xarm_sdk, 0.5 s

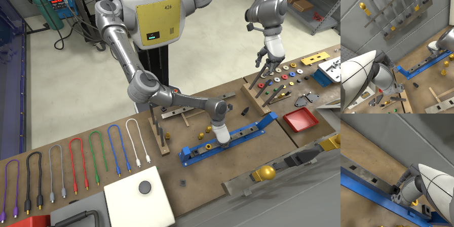R 712 102 862, 1 0 -100, 100 -2 1, 13, tips 15 31 134, 16 71 135, 7 48 68, -11 46 61. L 541 334 1147, 0 0 -100, -100 0 0, 24, tips 14 -22 134, 16 -79 135, 7 -47 80, -11 -44 71. Base. Camera 881 -251 1727, -44 18 -88, 38 93 0
right.set_servo_cartesian([712.5, 101.6, 861.7, 179.4, -0.1, 88.6])
right.set_gripper_position(104)
right.move_thumb(15.4, 30.9, 133.7)
right.move_index(16.4, 71.1, 135.0)
right.move_middle(7.3, 48.4, 68.1)
right.move_ring(-10.7, 46.0, 60.6)
left.set_servo_cartesian([541.3, 333.6, 1147.2, -180.0, -0.1, -90.1])
left.set_gripper_position(199)
left.move_thumb(14.0, -22.4, 133.9)
left.move_index(16.1, -78.9, 135.1)
left.move_middle(6.7, -46.7, 80.1)
left.move_ring(-11.0, -43.8, 70.9)
base.move(0.0, 0.0, 0.0)

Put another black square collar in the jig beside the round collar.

right.set_servo_cartesian([712.1, 101.8, 860.8, 179.4, -0.2, 88.6])
right.set_gripper_position(150)
right.move_thumb(14.1, 26.4, 133.6)
right.move_index(16.2, 76.0, 135.1)
right.move_middle(7.3, 48.5, 68.0)
right.move_ring(-10.6, 46.1, 60.5)
left.move_thumb(14.0, -21.9, 133.8)
left.move_index(16.4, -78.8, 135.1)
left.move_middle(6.5, -47.2, 79.7)
left.move_ring(-11.0, -43.7, 70.6)
